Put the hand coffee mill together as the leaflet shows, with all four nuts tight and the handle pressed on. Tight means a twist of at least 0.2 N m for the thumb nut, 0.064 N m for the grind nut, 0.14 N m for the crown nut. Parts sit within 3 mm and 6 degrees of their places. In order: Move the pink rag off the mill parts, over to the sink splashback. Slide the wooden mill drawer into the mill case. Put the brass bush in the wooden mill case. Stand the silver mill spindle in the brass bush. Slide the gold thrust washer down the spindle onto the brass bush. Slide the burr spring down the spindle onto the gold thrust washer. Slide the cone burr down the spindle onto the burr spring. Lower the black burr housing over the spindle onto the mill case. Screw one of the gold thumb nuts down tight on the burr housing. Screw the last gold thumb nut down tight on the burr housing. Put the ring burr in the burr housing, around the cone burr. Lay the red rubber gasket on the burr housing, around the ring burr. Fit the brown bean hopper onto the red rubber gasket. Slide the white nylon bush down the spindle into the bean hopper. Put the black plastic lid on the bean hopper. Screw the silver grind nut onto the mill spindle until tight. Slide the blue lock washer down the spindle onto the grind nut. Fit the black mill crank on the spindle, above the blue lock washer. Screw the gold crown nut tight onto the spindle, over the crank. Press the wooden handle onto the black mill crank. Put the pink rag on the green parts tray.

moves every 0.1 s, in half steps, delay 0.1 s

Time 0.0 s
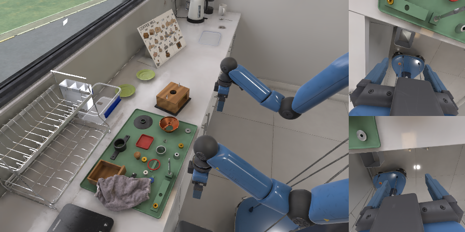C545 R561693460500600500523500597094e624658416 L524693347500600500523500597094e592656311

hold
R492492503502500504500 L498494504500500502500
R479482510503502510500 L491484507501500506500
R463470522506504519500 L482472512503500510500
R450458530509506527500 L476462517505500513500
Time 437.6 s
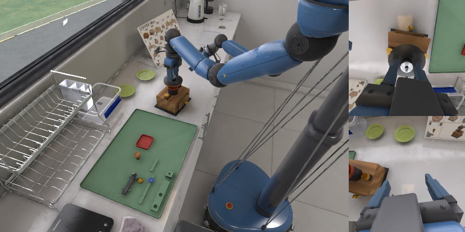C545 R528687543436575513520500598094e627652485 L499676495500600500444500417043e547628432

hold
L500498500500478500500
L500498500500452500500
L500500500500424500500
L500500498500404500500
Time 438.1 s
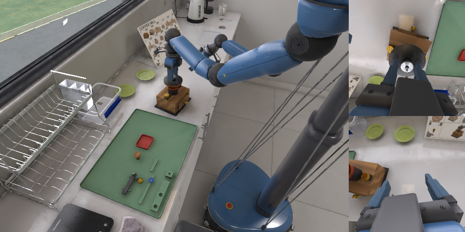C545 R528687543436575513520500598094e627652485 L499676495501600500466500406043e547628432

L502500498500396500500
L502498500500392500500
L500498500500392500500
L500500500500392500500
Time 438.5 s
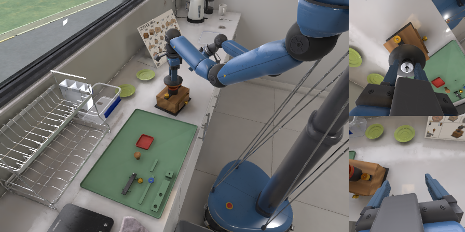C545 R528687543436575513520500598094e627652485 L499676495500600500534500406043e547628432

L500500500500392500500
L500500500500394500500
L500500500500394500500
L500500500500392500500
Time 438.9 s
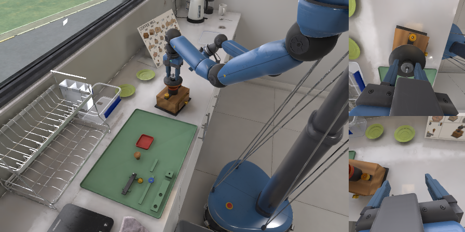C545 R528687543436575513520500598094e627652485 L499676495500600501592500460043e547629432

L500498500500392498500
L500498500500394498500
L500500500500394500500
L502500500500392500500
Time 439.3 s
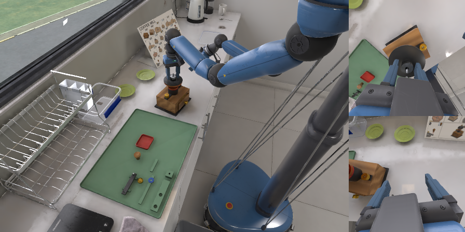C545 R528687543436575513520500598094e627652485 L499676495500600501592499539043e547628432

L502498498500392500500
L500498498500392500500
L500500498500394500500
L500500498500394498500
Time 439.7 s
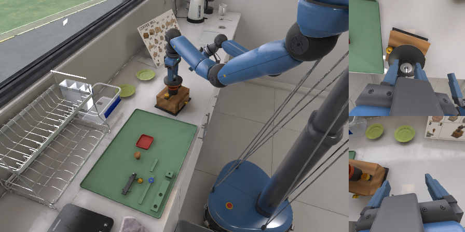C545 R528687543436575513520500598094e627652485 L499676495500600500525500597043e547629432

L500500500500392498500
L500498502500392500500
L500498500500394500500
L500500500500394500500
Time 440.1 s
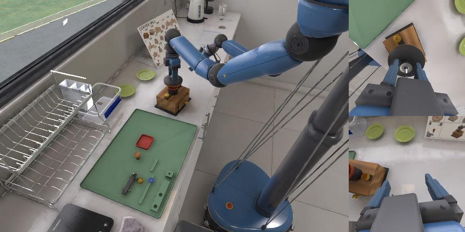C545 R528687543436575513520500598094e627652485 L499676495500600500455500589043e547628432

L500500500500392500500
L502498500500392500500
L500500498500392500500
L500500498500396500500
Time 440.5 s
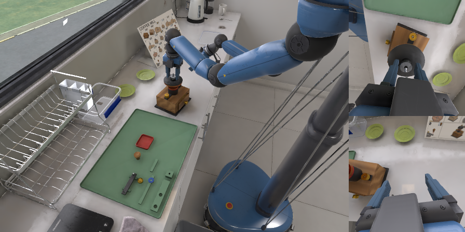C545 R528687543436575513520500598094e627652485 L499676495500600500404500529043e547628432

L500498500500416500500
L502498500500440500500
L502500500500468500500
L500500500500490500500
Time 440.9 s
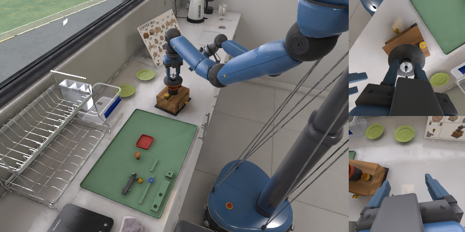C545 R528687543436575513520500598094e627652485 L499676495500600500406500466043e547629432

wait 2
L500500500500500500460
L500500500500500500460
L500498500500500500460
hold
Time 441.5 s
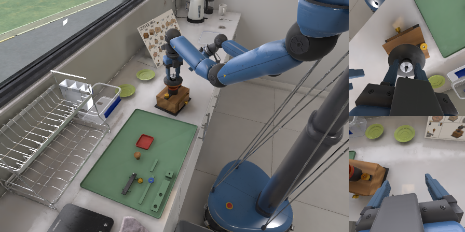C545 R528687543436575513520500598094e627652485 L499676495500600500408500462043e547628432

hold
L502500498500500500470
hold
hold
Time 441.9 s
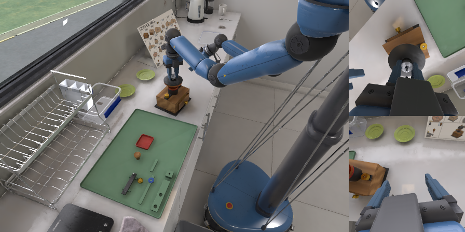C545 R528687543436575513520500598094e627652485 L499676495500600500408500462029e547628432

L500500500
hold
hold
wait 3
L500502498500504500500
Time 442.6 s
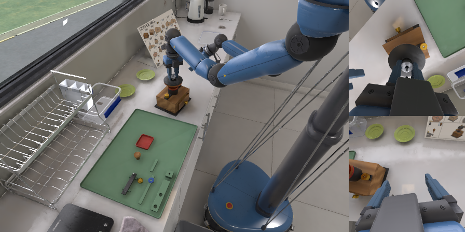C545 R528687543436575513520500598094e627652485 L499676495500600500408500462029e547628432

L502502498500522500500
L502502500500546500500
L500502500500576500500
L500502500500598500500
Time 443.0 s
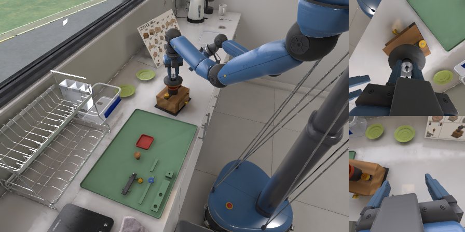C545 R528687543436575513520500598094e627652485 L499676495500600500401500486029e547629432

L500502500500606500500
L498502500500608502500
L498502500500608502500
L498502500500608502500
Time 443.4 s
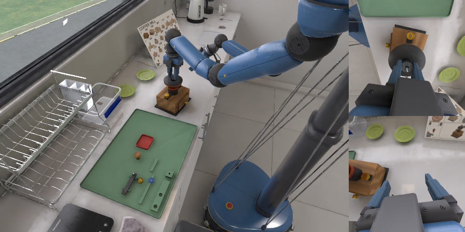C545 R528687543436575513520500598094e627652485 L499676495500600500421500561029e547628432

L496502500502608502500
L496502500502608502500
L496502500502608502500
L498502502502608502500
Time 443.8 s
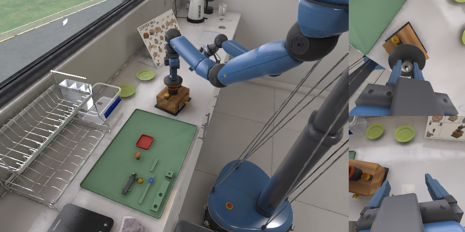C545 R528687543436575513520500598094e627652485 L499676494500600500489500599029e547628432

L498502502500608502500
L498502502500608502500
L498502502502608502500
L498502502502608502500
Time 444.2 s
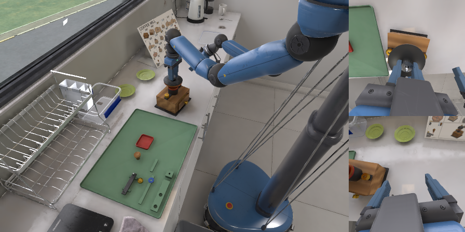C545 R528687543436575513520500598094e627652485 L499676495500600500565500576029e547628432

L498500502502610500500
L498500502502608500500
L498500502502608502500
L498500502502608502500
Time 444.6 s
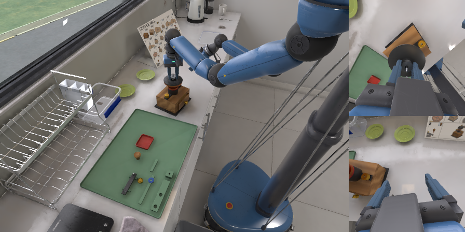C545 R528687543436575513520500598094e627652485 L499676495501600500600499494029e547628432

L498500502502608502500
L498500502502608502500
L498500502502606502500
L498500502502606502500
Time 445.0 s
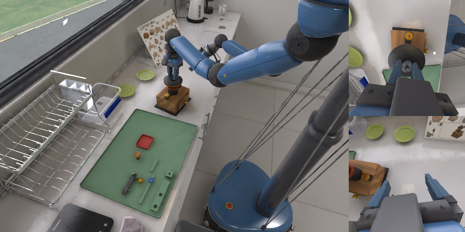C545 R528687543436575513520500598094e627652485 L499677495501600500564499423029e547628432

L498500502502608502500
L500500502502608502500
L500500502502606502500
L500500502502602500500
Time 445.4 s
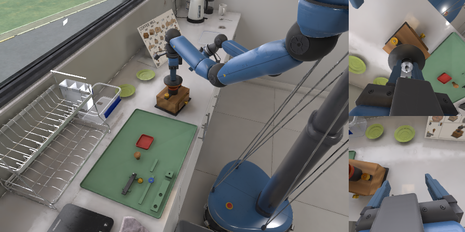C545 R528687543436575513520500598094e627652485 L499677495501600499499499400029e547628432

L500500502502586500500
L500500502502562500500
L500500502502532500500
L500500502502510500500
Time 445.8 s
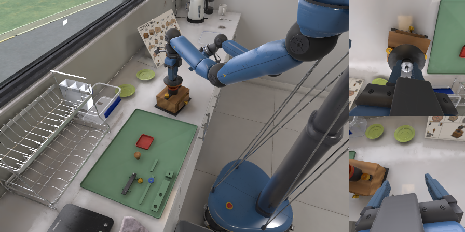C545 R528687543436575513520500598094e627652485 L499677495500600499445500416029e547628432

hold
hold
L500500500502500500515
L500500500502500500514
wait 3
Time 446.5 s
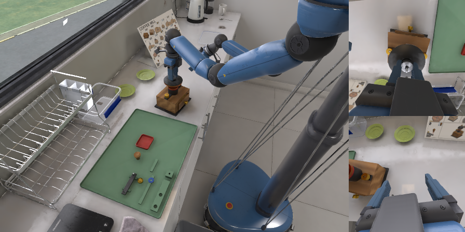C545 R528687543436575513520500598094e627652485 L499677495500600499444500417030e547628432

hold
hold
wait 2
L500500500500478500500
L500500500500452500500
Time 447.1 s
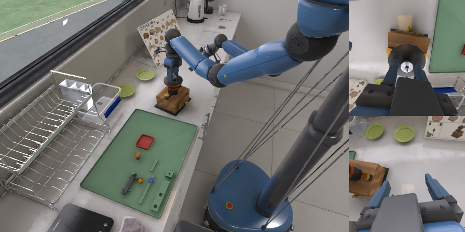C545 R528687543436575513520500598094e627652485 L499677495500600500444500417043e547628432

L502500500500424500500
L502498500500404500500
L502498500500394500500
L500498500500392500500
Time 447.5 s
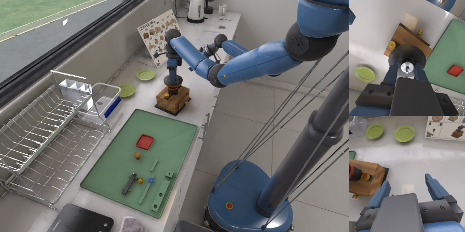C545 R528687543436575513520500598094e627652485 L499677495500600500494500400043e547629432

L500500500500394500500
L500500500500394500500
L500500500500392500500
L500500498500392500500
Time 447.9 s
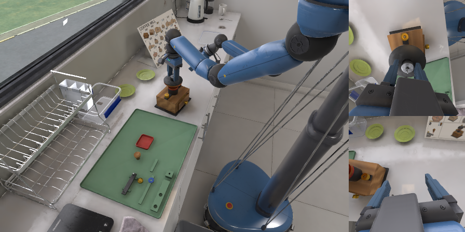C545 R528687543436575513520500598094e627652485 L499677495500600501568500427043e547629432

L500500498500392498500
L500500500500394498500
L500500500500394500500
L500498500500392500500
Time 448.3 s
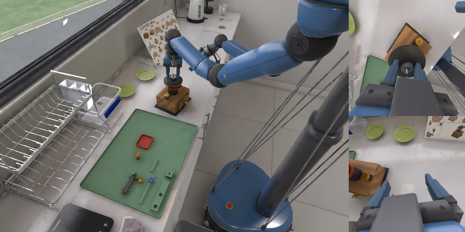C545 R528687543436575513520500598094e627652485 L499677495500600501600500509043e547629432

L500498500500392500500
L500498500500392500500
L502500500500394498500
L500500500500392498500
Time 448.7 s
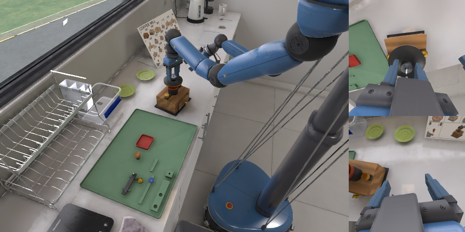C545 R528687543436575513520500598094e627652485 L499677495500600500561500579043e547629432

L500498498500392500500
L500498498500394500500
L500500500500394500500
L500498500500392500500
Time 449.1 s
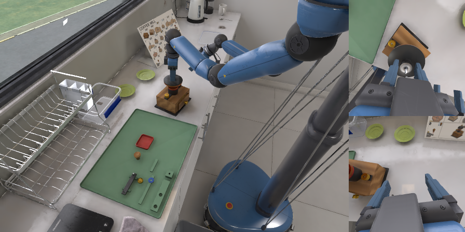C545 R528687543436575513520500598094e627652485 L499677495500600500485500599043e547629432

L502498500500392500500
L502500500500394500500
L500500500500394500500
L500500500500392500500
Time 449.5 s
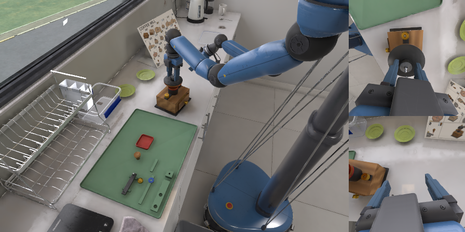C545 R528687543436575513520500598094e627652485 L499677495500600500418500557043e547629432

L500500500500392500500
L500500500500398500500
L500498498500416500500
L500498498500438500500
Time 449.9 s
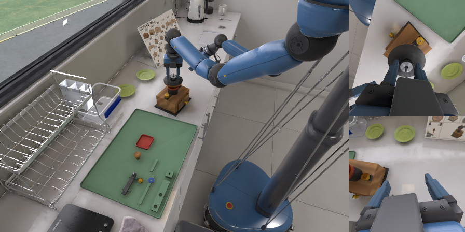C545 R528687543436575513520500598094e627652485 L499677495500600500400500490043e547628432

L500500498500468500500
L500500500500490500500
hold
hold
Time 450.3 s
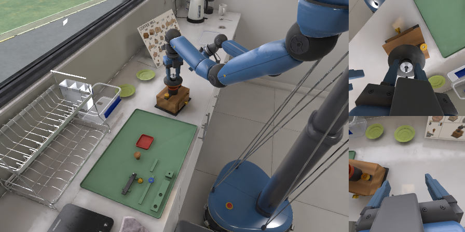C545 R528687543436575513520500598094e627652485 L499677494500600500408500462043e547629432

L502500500500500500460
L502500500500500500460
L500498500502500500460
hold
L500500498500500500469
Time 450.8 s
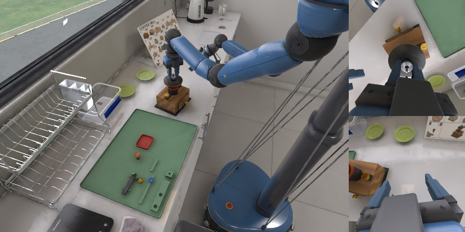C545 R528687543436575513520500598094e627652485 L499677495500600500408500462031e547629432

hold
hold
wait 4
L500502500500504500500
L500502500500524500500
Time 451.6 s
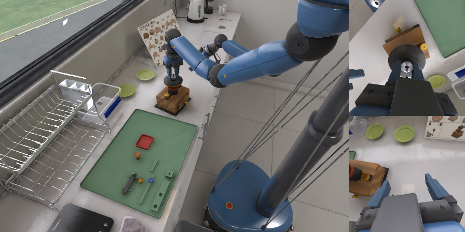C545 R528687543436575513520500598094e627652485 L499677495500600500408500462031e547629431

L500502498500546500500
L500502498500574500500
L500502500500596502500
L498502500500606502500
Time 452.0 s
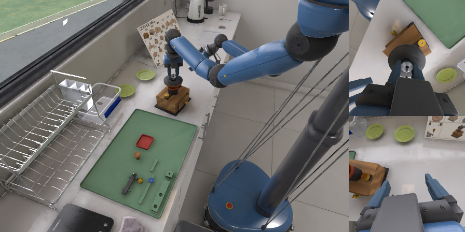C545 R528687543436575513520500598094e627652485 L499677494500600501400500504031e547629431

L498502500500608502500
L498502500500608502500
L498500500500608502500
L498500500500608500500
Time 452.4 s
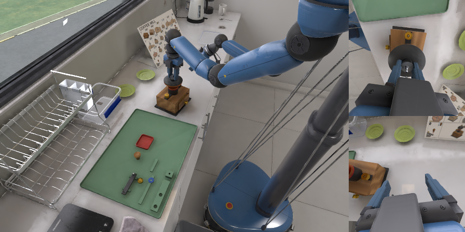C545 R528687543436575513520500598094e627652485 L499677494500600500427500568031e547629432

L498500502500608500500
L498500502502608502500
L500500502502608502500
L500500502502608500500
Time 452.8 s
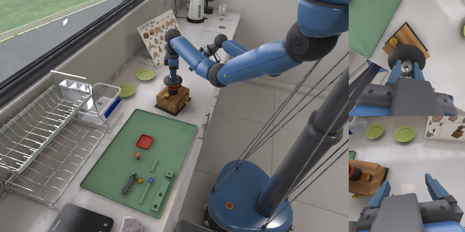C545 R528687543436575513520500598094e627652485 L499677494500600500510500599031e547629432

L500500500500608500500
L500500500500608500500
L500500502502608500500
L500500502502606500500
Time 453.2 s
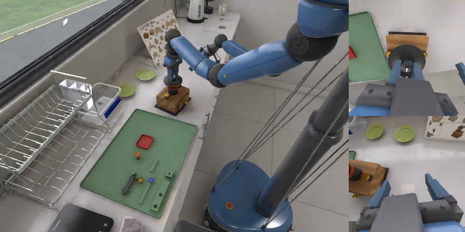C545 R528687543436575513520500598094e627652485 L499677495500600500580500560031e547629432

L500500500500606502500
L500500500500608502500
L500500500500608500500
L500500500500608500500
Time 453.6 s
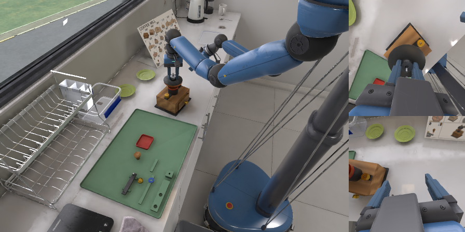C545 R528687543436575513520500598094e627652485 L499677495500600501600500494031e547629432

L500500500500606502500
L500500500502606502500
L500500500502608502500
L498500500502608502500
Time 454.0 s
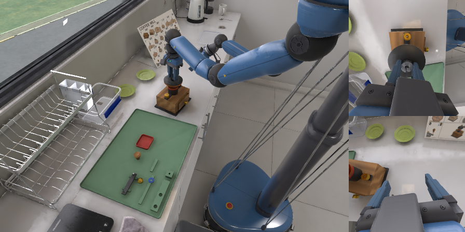C545 R528687543436575513520500598094e627652485 L499677495501600500556500417030e547629432

L498500500502608502500
L500500502500606500500
L500500502500602500500
L500500500502586500500
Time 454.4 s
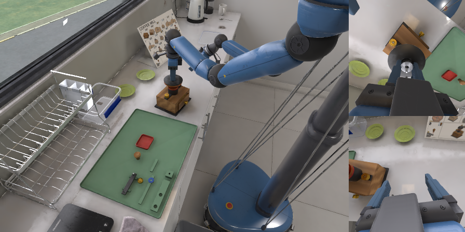C545 R528687543436575513520500598094e627652485 L499677495501600500489500401030e547628432

L500500500502562500500
L502500500502532500500
hold
L500500500500502500500
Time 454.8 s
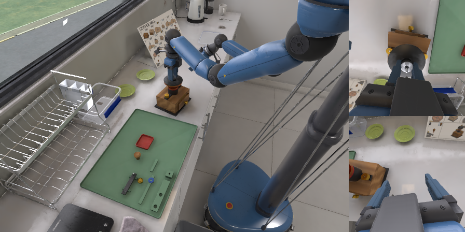C545 R528687543436575513520500598094e627652485 L499677495500600500444500417030e547629432

hold
hold
L500500500500498500515
L500500500500500500513
hold
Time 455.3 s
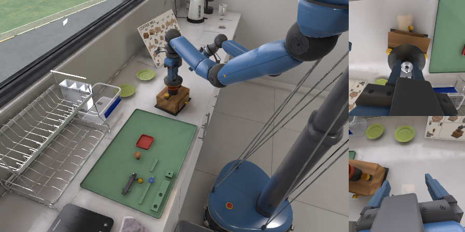C545 R528687543436575513520500598094e627652485 L499677495500600500444500417030e547628432

hold
hold
hold
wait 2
L502500500500476500500
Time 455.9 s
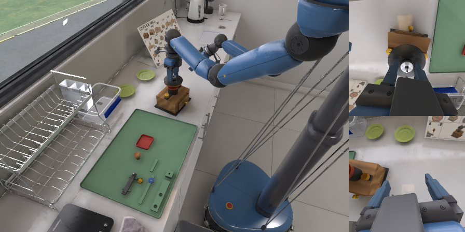C545 R528687543436575513520500598094e627652485 L499677495500600500443500418043e547629432

L500500500500450500500
L500500500500424500500
L500500500500404500500
L500500500500396500500
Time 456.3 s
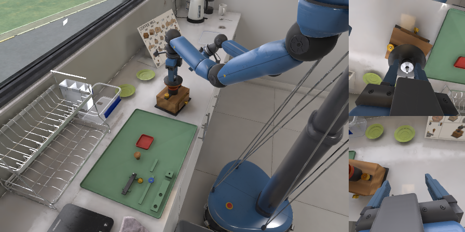C545 R528687543436575513520500598094e627652485 L499677495500600500475500403043e547629432

L500498498500394500500
L500498498500392500500
L500498500500392500500
L500498500500394500500
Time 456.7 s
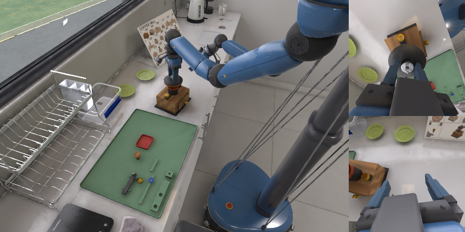C545 R528687543436575513520500598094e627652485 L499677495500600500552500415043e547629431

L500500500500394500500
L500500500500392500500
L502500500500392498500
L500498500500392498500
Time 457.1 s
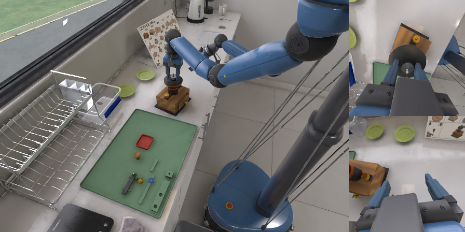C545 R528687543436575513520500598094e627652485 L499677495500600501598500479043e547629432

L500498500500392500500
L500500500500394500500
L502500500500394500500
L500500500500392500500
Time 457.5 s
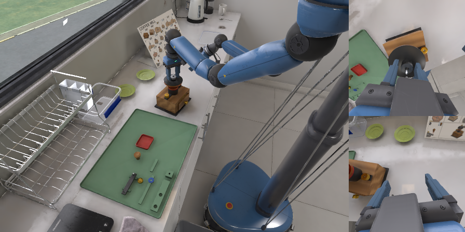C545 R528687543436575513520500598094e627652485 L499677495500600501582500557043e547629432

L500498500500392500500
L500498500500392498500
L500500500500392498500
L500500498500394500500
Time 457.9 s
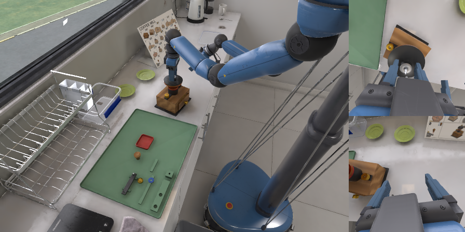C545 R528687543436575513520500598094e627652485 L499677495500600500515500599043e547628432

L502500498500394500500
L502500500500392500500
L500498500500392500500
L500498500500394500500
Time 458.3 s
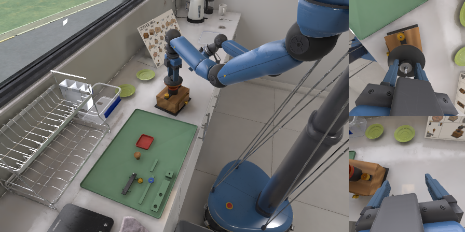C545 R528687543436575513520500598094e627652485 L499677495500600500438500579043e547629432

L500500500500394500500
L500500500500392500500
L500498500500396500500
L500498500500416500500
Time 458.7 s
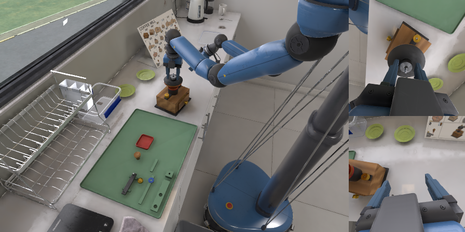C545 R528687543436575513520500598094e627652485 L499677495500600500400500499043e547628432

L500500500500440500500
L500500498500468500500
L500500498500490500500
hold
